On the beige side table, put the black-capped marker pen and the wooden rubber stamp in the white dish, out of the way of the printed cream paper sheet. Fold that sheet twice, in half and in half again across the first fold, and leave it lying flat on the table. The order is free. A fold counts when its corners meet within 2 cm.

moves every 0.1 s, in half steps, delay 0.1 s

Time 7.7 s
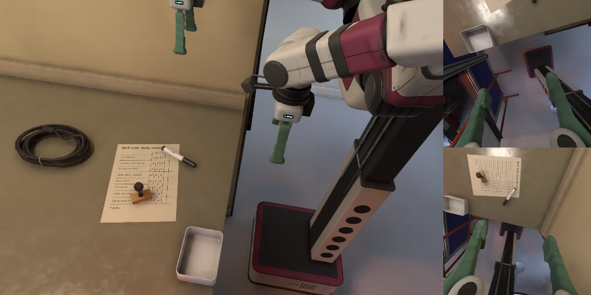C549 R484603430500600500516500599100e533567459 L538623366500600500516500599100e571535328

hold
R498490500500500502500
R496474499501500506500
R492454498499500512500
R490438498500500518500
R491422496499500522500
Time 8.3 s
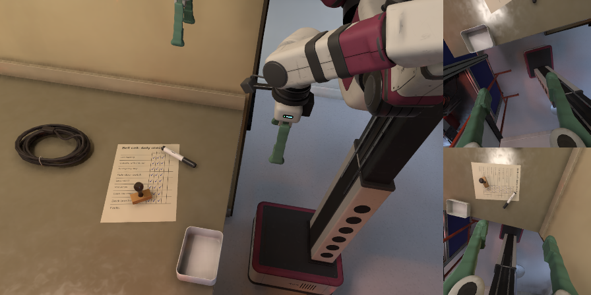C549 R482596430493600500516501599100e534563459 L538623366500600500516500599100e571535328

R493412496499500524500
R495406495498500526500
R499404494498498526500
R503402495498498526500
R508402493498500526500
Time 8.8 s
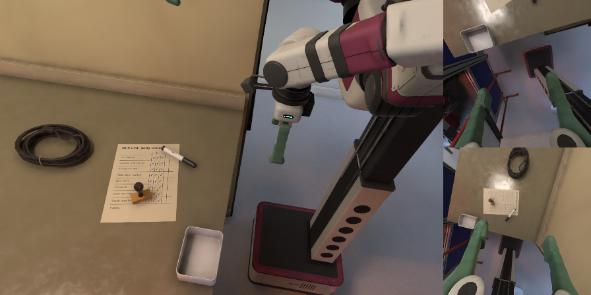C549 R481571428470595499514506599100e539551458 L538623366500600500516500599100e571535328

R512408492499500524500
R513416495499498522500
R513432495498498518500
R511450496499498514500
R506470499500500508500
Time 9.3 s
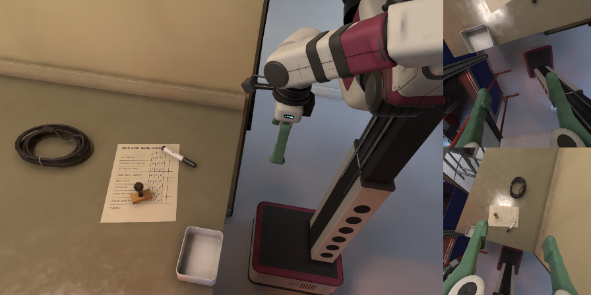C549 R485548427451587498511509599100e547539458 L538623365500600500516500599100e571535328

R500488500
hold
hold
L500500502502500500460
L496502509509498504460
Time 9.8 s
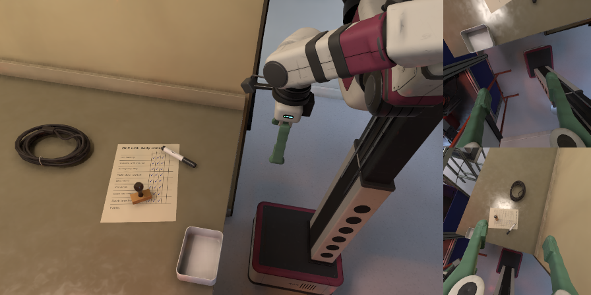C549 R485546426449586498511509599100e550536457 L538623366500600500516500599100e571535328

L488504518519496506460
L482506529528492510500
L474508537538490512500
L472504543542490513460
L472498543542488513460
